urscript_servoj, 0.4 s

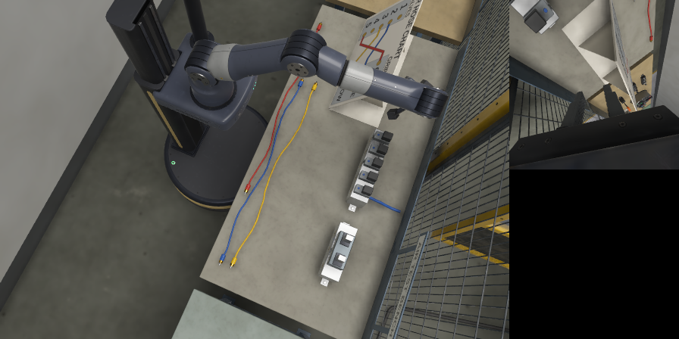R joints -4 59 33 33 95 112, 659 162 1135, -14 53 -83, -93 21 29, 34. Torso joints 590. Base. Camera 502 -540 2292, -14 24 -96, 91 41 -3
servoj([-0.0671, 1.0213, 0.5744, 0.5742, 1.6539, 1.9521])
rq_move(177)
set_torso([0.590])
set_base([0.000, 0.000, 0.0000])

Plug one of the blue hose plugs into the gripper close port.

servoj([0.0706, 0.9291, 0.6942, 0.3940, 1.5355, 1.8253])
rq_move(205)
set_base([0.000, 0.000, -0.0001])
